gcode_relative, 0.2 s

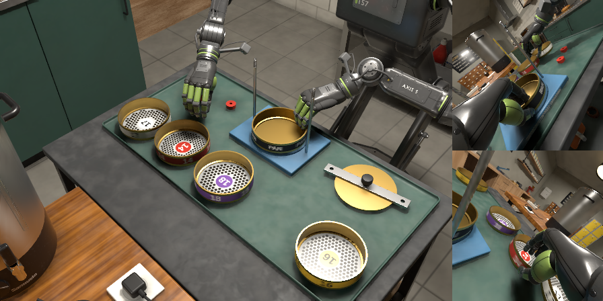R 625 -172 76, 34 22 -91, 76 50 40, 33, tips 15 23 124, 21 71 126, 4 71 126, -12 72 122, -28 74 109. L 441 28 49, 30 -21 -93, -81 47 -37, 0, tips 16 -40 124, 21 -55 126, 5 -51 126, -13 -51 121, -27 -60 109. Camera 1241 614 899, -47 -54 -70, -73 68 -3

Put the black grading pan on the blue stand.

T1 G91 G1 X4.3 Y-2.8 Z5.0 A0.0 B0.0 C0.0 S33.3
T2 G91 G1 X-0.1 Y0.6 Z-0.9 A0.0 B0.3 C0.0 S0.0
T2 M100 (thumb) 0.9 9.0 5.0
T2 M100 (index) -0.1 -5.0 3.1
T2 M100 (ring) -1.5 -3.1 1.5
